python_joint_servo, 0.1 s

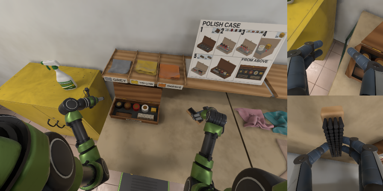R joints 16 -5 117 -4 -65 -136, 530 -305 897, 36 29 -89, -64 77 -1, 24, tips 0 -20 145, 12 21 146, -12 21 147. L joints 38 -3 123 51 -92 71, 510 411 970, 63 23 -74, 34 -94 0, 56, tips 0 37 145, 12 -36 147, -12 -36 147. Torso joints 634. Base. Camera 106 11 1631, 59 9 -80, 14 -99 0
right.servo_j([0.286, -0.083, 2.048, -0.076, -1.138, -2.369])
right.gripper.move(0.024)
right.move_thumb(0.000, -0.020, 0.145)
right.move_index(0.012, 0.021, 0.146)
right.move_middle(-0.012, 0.021, 0.147)
left.servo_j([0.663, -0.055, 2.144, 0.884, -1.598, 1.234])
left.gripper.move(0.056)
left.move_thumb(0.000, 0.037, 0.145)
left.move_index(0.012, -0.036, 0.147)
left.move_middle(-0.012, -0.036, 0.147)
torso.move(0.634)
base.move(0.000, 0.000, 0.000)

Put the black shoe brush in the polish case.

right.servo_j([0.248, -0.116, 2.110, 0.025, -1.170, -2.500])
right.gripper.move(0.009)
right.move_thumb(0.000, -0.009, 0.142)
right.move_index(0.012, 0.010, 0.143)
right.move_middle(-0.012, 0.010, 0.143)
left.move_index(0.012, -0.035, 0.146)
left.move_middle(-0.012, -0.037, 0.146)
